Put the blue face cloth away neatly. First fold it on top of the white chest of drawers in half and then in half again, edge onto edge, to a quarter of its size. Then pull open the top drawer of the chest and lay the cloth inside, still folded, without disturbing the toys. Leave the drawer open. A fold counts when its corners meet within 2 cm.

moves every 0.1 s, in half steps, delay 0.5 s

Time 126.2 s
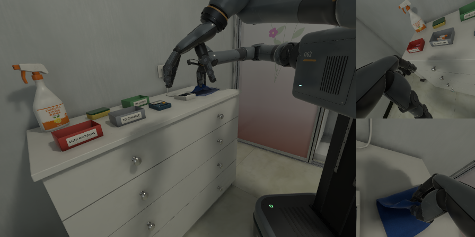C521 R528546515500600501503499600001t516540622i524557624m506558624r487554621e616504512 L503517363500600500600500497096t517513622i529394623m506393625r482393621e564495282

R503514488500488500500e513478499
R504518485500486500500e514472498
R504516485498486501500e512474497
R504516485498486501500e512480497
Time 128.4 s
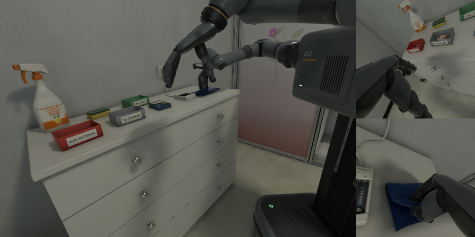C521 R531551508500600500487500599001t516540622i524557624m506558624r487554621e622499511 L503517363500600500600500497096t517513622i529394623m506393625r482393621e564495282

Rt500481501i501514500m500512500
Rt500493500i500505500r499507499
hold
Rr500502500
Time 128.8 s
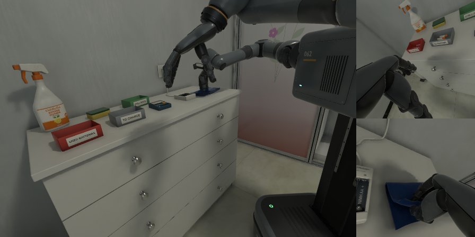C521 R531552508500600500487500599020t517531623i525567625m506568625r486566622e622499511 L503517363500600500600500497096t517513622i529394623m506393625r482393621e564495282

hold
R500494500
R500472500
R501450502500498500500
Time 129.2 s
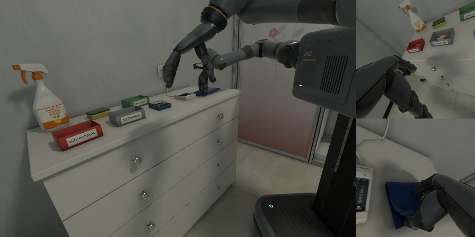C521 R531552508500600500487500599050t517513624i527580625m506580625r484580621e622499511 L503517363500600500600500497096t517513622i529394623m506393625r482393621e564495282

R506446508500490500500
R512456516500482500500
R518472525500466500500
R523484531500452500500
R530490535502446499500
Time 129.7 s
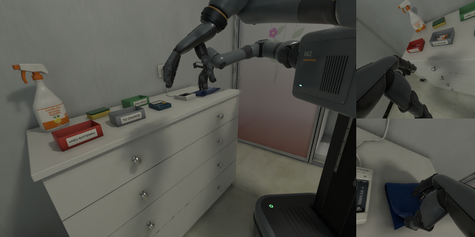C521 R531547508500600500487500599050t517514624i527580625m506580625r484580621e622500512 L503517363500600500600500497096t517513622i529394623m506393625r482393621e564495282

R530492537502446499500
R529494539500446500500
R529494539500446500500
R529494537502444499500e543534482
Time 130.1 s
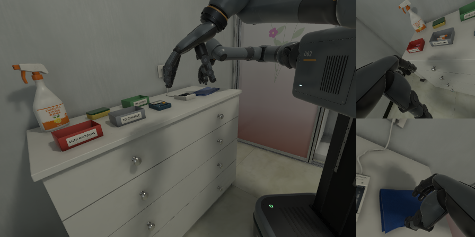C521 R535539513500600499462501592050t517514624i527580625m506580625r484580621e631514512 L503517363500600500600500497096t517513622i529394623m506393625r482393621e564495282

R530494537502444499500
R530494537500446500500
R529494537500446500500
R529496537501444497500
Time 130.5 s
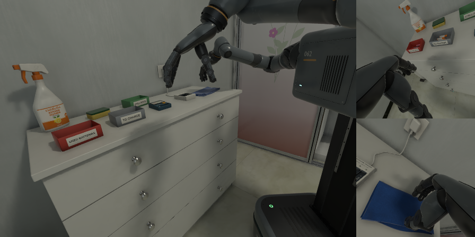C521 R541537522500600499428500569050t517514624i527580625m506580625r484580621e643528508 L503517363500600500600500497096t517513622i529394623m506393625r482393621e564495282

R529494537499444498500
R529494539500446500500
R528494536500448500500
R516496521500468500500
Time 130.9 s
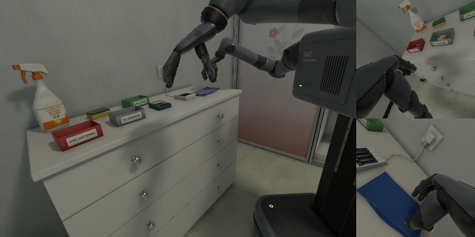C521 R547536529500600500407500538050t517514624i527580625m506580625r484580621e648533505 L503517363500600500600500497096t517513622i529394623m506393625r482393621e564495282

hold
hold
R500500500502500499500
R500500500
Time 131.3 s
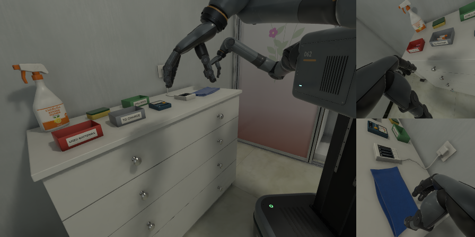C521 R554535538500600500400500492050t517514624i527580625m506580625r484580621e645533506 L503517363500600500600500497096t517513622i529394623m506393625r482393621e564495282

R500504500
R496530497
R496558495
R494568496500498500500
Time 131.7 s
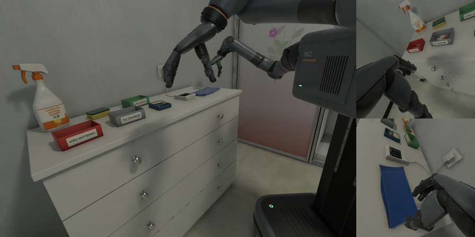C521 R555534539499600500401499487050t517514624i527580625m506580625r484580621e645532506 L503517363500600500600500497096t517513622i529394623m506393625r482393621e564495282

R493566494
R496552495
R499536498
R500528500
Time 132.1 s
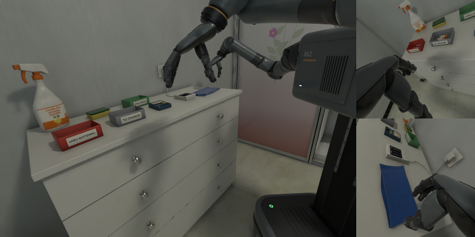C521 R554539538500600500401500487050t517514624i527580625m506580625r484580621e646535505 L503517363500600500600500497096t517513622i529394623m506393625r482393621e564495282

R500526500
R500516500
R502510499
Ri500500499
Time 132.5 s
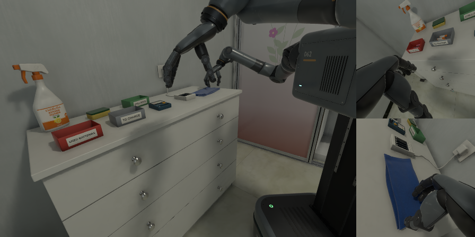C521 R553552538500600500401500486050t517514624i527580625m506580625r484580621e648539502 L503517363500600500600500497096t517513622i529394623m506393625r482393621e564495282

hold
Rt500503500i500497500m500497500r500497500 L496502500502498499500t500498501i500502501m500502500r500503500
R498510501i500498500m500499500r501494500e502494504 L475514494510488498500t500496501m500501500
R494508501t501507499i500496500m500498500 L453528489520480495500t500498501m500502500r500502500
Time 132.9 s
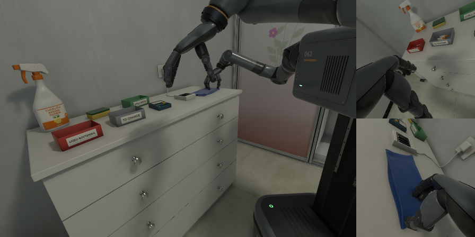C521 R553555538499600501401499486050t517513624i527580625m506580624r484580621e648541502 L503517363500600500600500497096t517513622i529394623m506393625r482393621e564495282

R493508499t501512499i500494500m500497500 L443536487526476494500t500497501i500503501m500504500r500503500
R491508500t501513499i500494500m500497500r500498500 L443536487526474494500t500496501i500505501m500503500
R491508500t500511499i500494500m500497500r500497500 L443536487526474494500m500505500r500505500
R493508499t500509499i500494499m500496500r500495500 L443536487527474496500i500502500m500501500r501506500
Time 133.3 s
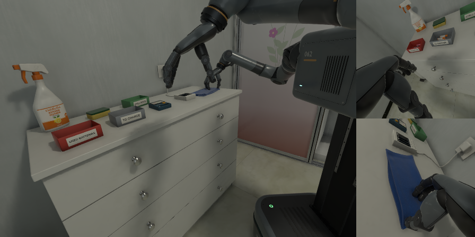C521 R553555538499600501401499486048t517514624i526579625m506579624r485578621e648540502 L501518362501600504600499501096t517511623i529395624m506394625r482395621e563496282

R493506499t500507499i500494499m500496500r500495500 L445536486525472497500t500494501i500503500m500503500
R492506502t501506499i500494499m500496500r500495500 L445536486524474495500t500496500i500503500m500504500
R492506502i500495500m500497500r500496500 L445536486524474495500i500504500m500505500r500504500e494520505
R493504499t500504499i500496500m500498500r500496500 L445536486527474496500t500498499i500503499m500505500r500505500
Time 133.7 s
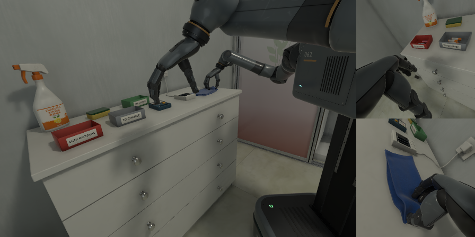C521 R551555537499600501401499486029t517527623i526572624m506573624r485573621e647539503 L487527359503596526597491522090t517506624i528401625m506399625r483400621e563502281

Ri500497500m500498500 L446536488527474496500t500498499i500503499m500505500r500505500
R496502500t500504500i500497500r500497500 L448538487524474495500t500497500i500504500m500505500r500505500
Rt500503500i500497500m500498501 L453542489524472495500t499495500i499506500m500505500r500504500
R498498501t500503500r500498500 L457544494525474497500t499494500i499506500m500505500r500504500
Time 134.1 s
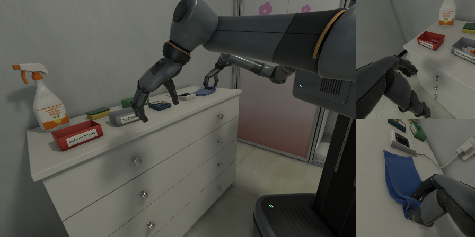C521 R549555537499600501401500486017t518533622i525566623m506567623r486567621e646540503 L475535356499590544590482538081t517502624i528405625m506403624r483405621e562508282

R499490498500494500500t500504499i500497500m500498501r500497500 L462554498525476497500m500505500
R496482495500488500500t500505499i500496499m500497500 L466566503522476496500m500501500
R493472490499484498500r500497500e485478509 L474582510520478495500t501493500i500504500m500503500
R490466489499480498500t500505499i500496499m500497499e481474511 L482594517521480497500t500499500i500500501m500501500
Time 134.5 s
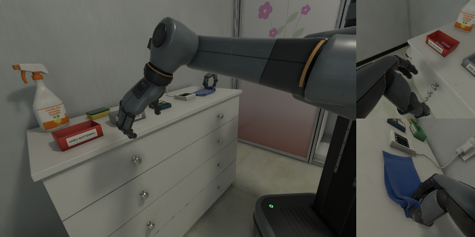C521 R549555537500600500401500486012t517535622i525563624m506565623r486563621e646540504 L463543354492579560580469551072t517498624i527410625m506409624r484411621e560514285

R490468487500476500500r500498500 L489600523519480498500t500501500
R489472485500474500500 L493598523516480497500t500503500i500498500
R486474484500470500500m500497500 L496560515511488499500
R488480484500466500500t500505499i500496500r500499500 L500520504504496500500
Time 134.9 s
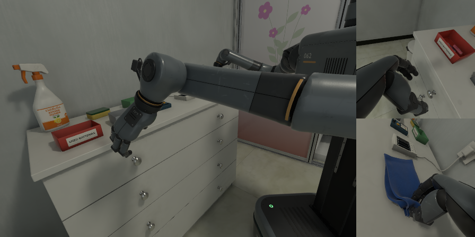C521 R548550536500600500403500477009t517537622i525561623m506563624r486560621e644537505 L456559356484569571570457557062t517491624i527414624m506412624r484412621e560523288

R488482484500464500500i500496499
R487482482498464501500t500506498i500495499m500497499r500498500
R484484481497464499500t500507498i500494498m500496499r500498500
R484488481500464500500
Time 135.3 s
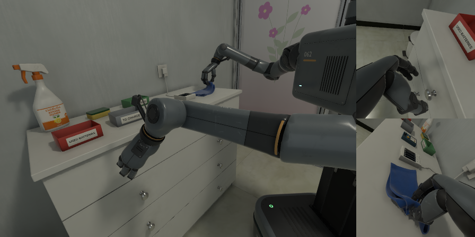C521 R545544532500600500410500456008t518537622i525561624m506562624r486559621e638533508 L455575360477561575563450560064t517493624i527413625m506413625r484413621e560533293

R485490483500464500500m500497499
R487494482500466500500
R488498484500466500500m500497499r500499500e471478505
R488502484500464500500e478464506
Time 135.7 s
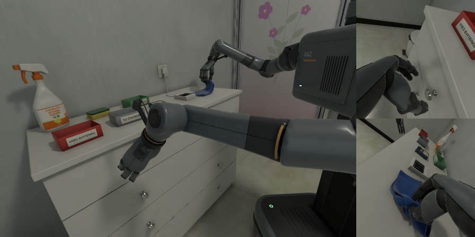C521 R542541528500600500426500433007t518537622i525560624m506561624r487557621e631528510 L455575360476561575562450560064t517493624i527413625m506413625r484413621e560533293

R488502484500464500500e477456507
R488504484500464500500e478458504
R488504484498464501500e472464502
R486504484498464501500e464478499
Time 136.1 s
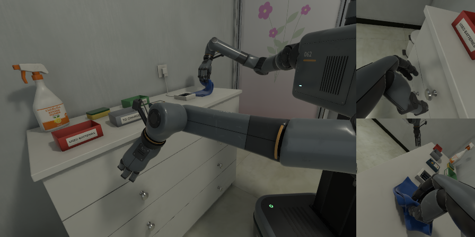C521 R539540524500600500446500416006t518537622i525560624m506561624r487556621e624524511 L455575360476561575563450560064t517493624i527413625m506413625r484413621e560533293

R486504484500466500500e462480498
R488504484500468500500e468482497
R493502490500480500500 L500500500
hold
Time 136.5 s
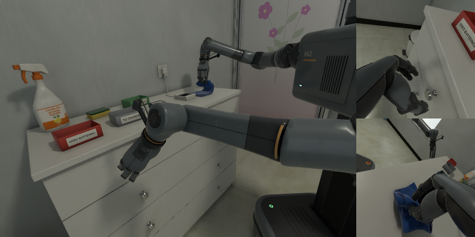C521 R536541521500600500472500404006t518537622i525560624m506560624r487556621e618515512 L455575360476561575563450560064t517493624i527413625m506413625r484413621e560533293

hold
R502500499500500500500
R500500500
R499500498
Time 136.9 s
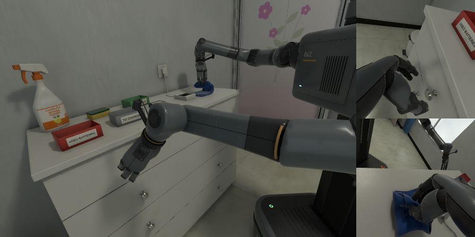C521 R534541518500600500490500400006t518537622i525560624m506560624r487556621e612512511 L455575360477561575562450560064t517493624i527413625m506413625r484413621e560534293

R496506491500498500500e503492501
R490512483e498486501
R488514479500496500500e496494500 Le499494498
R488512479
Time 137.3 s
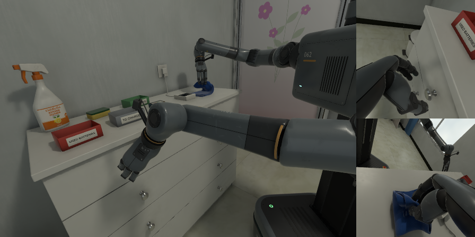C521 R534542518500600500490500400006t518537622i525560624m506560624r487556621e612512511 L455575360477561575563450560064t517493624i527413625m506413625r484413621e560533293

R488514479500498500500
R488516479500496500500
R487514477
R488512479500498500500
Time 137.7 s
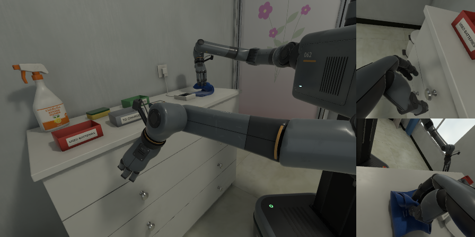C521 R532544515500600500492500400006t518537622i525560624m506560624r487556621e611510511 L455575360477561575562450560064t517493624i527413625m506413625r484413621e560533292

R492508488
hold
hold
hold
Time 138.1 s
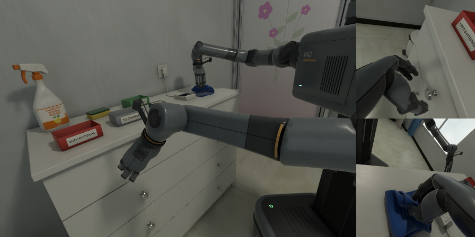C521 R529547510500600500494500400006t518537622i525560624m506560624r487556621e609513511 L455575360477561575562450560064t517493624i527413625m506413625r484413621e560533292

R503498507
R505498511
R506500508
hold
R500500500
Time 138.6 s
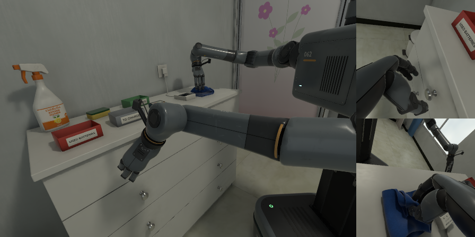C521 R528548509500600500495500400006t518537622i525560624m506560624r487556621e609513511 L455575360477561575563450560064t517493624i527413625m506413625r484413621e560533292

hold
Rt500511496i499493498m500496498
R500500504t502521491i499487495m500493497
R501500506t502526488i499484494m500492497
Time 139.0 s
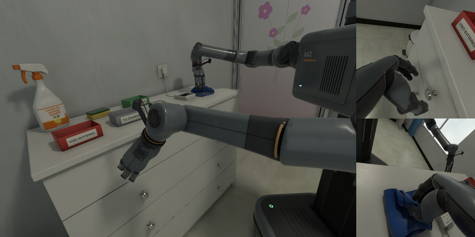C521 R529548511500600500494500400006t518537622i525560624m506560624r487556621e609513511 L455575360477561575563450560064t517493624i527413625m506413625r484413621e560533292

Rt501514494i500494497m500500499r499507501
Rt499489501i501512501m500514501r499517501
Rt498472502i502524501m500521501r498526500
Rt498467502i502525501m500519501
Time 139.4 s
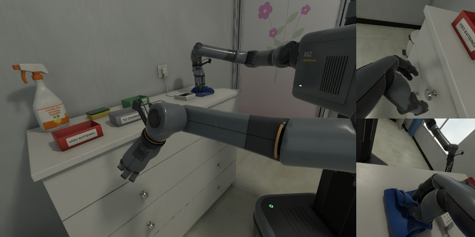C521 R529548511500600500495500400005t518538622i525560624m506560624r487556621e609513511 L455575360477561575563450560064t517493624i527413625m506413625r484413621e560533292

Rt499475501m500515500r499513499
Rt500490500i501506500m500507500r499507499
hold
Rt500501500i500499500r500502500
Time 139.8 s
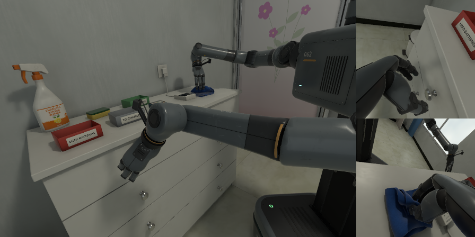C521 R529548511500600500495500400022t518531623i526569625m506571625r485571622e609513511 L455575360477561575563450560064t517493624i527413625m506413625r484413621e560533292

hold
R498496501
R498478501
R500458500
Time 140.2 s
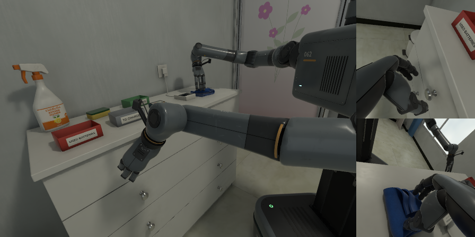C521 R529548511500600500495500400061t517508624i527586625m506585625r484585621e609513511 L455575360477561575563450560064t517493624i527413625m506413625r484413621e560533292

R504454505500502500500
R508460512498506501500
R511472519496518502500
R516482525494528501500e537470505
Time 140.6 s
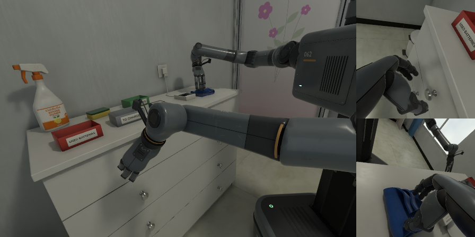C521 R529547512500600500495500400060t517509624i527585625m506585625r484585621e608513511 L455575360477561575563450560064t517493624i527413625m506413625r484413621e560533292

R521486530492534502500e546468505
R522488532492534502500
R520490533492534502500
R518490529492532502500
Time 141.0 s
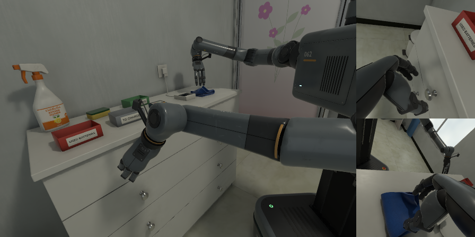C521 R530538513499600499491499400060t517509624i527585625m506585625r484585621e610509511 L455575360477561576563450560064t517493624i527413625m506413625r484413621e560533292

R513492518496518502500 L500500500
hold
R500500500500500500500
hold
